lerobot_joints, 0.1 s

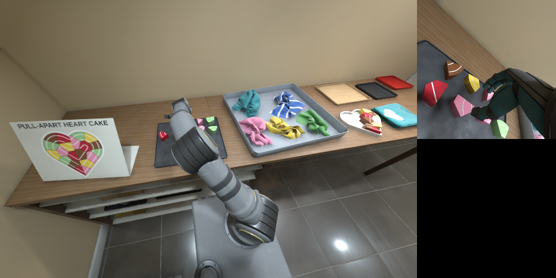R joints -54 43 -45 85 14 30 28, 593 168 116, 0 0 -100, 98 -21 0, 44, tips 13 11 104, 18 68 106, 3 68 105. Torso joints 562. Base. Head -10 52. Camera 14 146 678, 61 -11 -79, -17 -98 0
{"j1.pos": -53.8, "j2.pos": 42.8, "j3.pos": -44.8, "j4.pos": 85.4, "j5.pos": 13.8, "j6.pos": 30.4, "j7.pos": 27.9, "grip.pos": 55, "thumb_x.pos": 12.7, "thumb_y.pos": 10.9, "thumb_z.pos": 104.2, "index_x.pos": 18.1, "index_y.pos": 68.0, "index_z.pos": 105.7, "middle_x.pos": 3.0, "middle_y.pos": 67.8, "middle_z.pos": 105.2, "t1.pos": 562.4, "forward.pos": 0.0, "left.pos": 0.0, "turn_left.pos": 0.0, "pan.pos": -10.1, "tilt.pos": 51.9}

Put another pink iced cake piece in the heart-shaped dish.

{"j1.pos": -53.3, "j2.pos": 46.4, "j3.pos": -42.7, "j4.pos": 88.0, "j5.pos": 15.0, "j6.pos": 24.2, "j7.pos": 28.8, "grip.pos": 55, "thumb_x.pos": 12.6, "thumb_y.pos": 11.2, "thumb_z.pos": 104.2, "index_x.pos": 18.1, "index_y.pos": 67.8, "index_z.pos": 105.7, "middle_x.pos": 3.1, "middle_y.pos": 67.9, "middle_z.pos": 105.2, "t1.pos": 562.5, "forward.pos": 0.0, "left.pos": 0.2, "turn_left.pos": 0.0, "pan.pos": -10.1, "tilt.pos": 51.9}
